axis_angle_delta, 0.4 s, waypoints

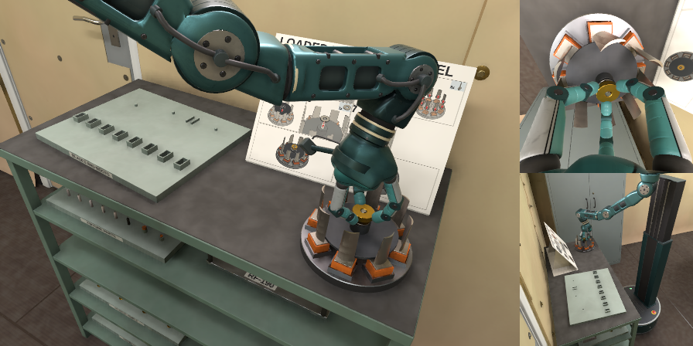R 352 -435 93, 16 -17 -97, 71 -66 24, 30, tips 0 -21 151, 22 13 153, -20 11 152. Base. Camera -165 -396 523, 77 22 -59, 30 -95 4

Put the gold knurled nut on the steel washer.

position: 0.4 0.1 -0.2; rotation: 0.00 -0.02 -1.00 51.0; gripper: 1.6; thumb: 0.1 1.1 -0.4; index: -2.2 -1.4 -1.2; middle: 2.0 -0.7 -1.0
